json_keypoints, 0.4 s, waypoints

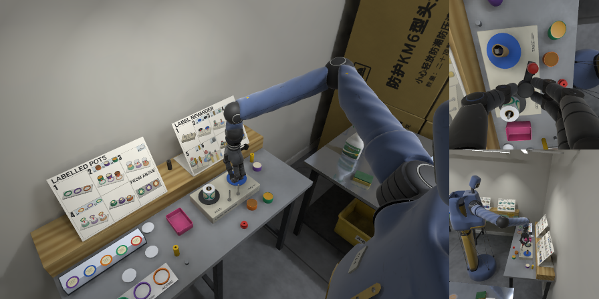R 680 -488 182, -1 0 -100, -87 50 1, 23, tips 0 -23 176, 15 22 178, -15 24 178. Base. Camera 279 354 1155, 35 -67 -66, -88 -47 0
{"arm": {"points": [680.7, -487.7, 301.5, 698.8, -498.4, 181.4, 661.2, -476.7, 181.6], "thumb": [0.0, -23.2, 175.9], "index": [15.2, 21.9, 177.8], "middle": [-15.2, 23.6, 177.8]}, "base": [0.0, 0.0, 0.000]}

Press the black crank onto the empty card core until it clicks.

{"arm": {"points": [692.3, -548.3, 294.3, 706.2, -552.0, 174.3, 678.3, -544.8, 174.3], "thumb": [0.0, -11.2, 171.6], "index": [15.2, 13.5, 175.3], "middle": [-15.2, 15.3, 175.4]}}
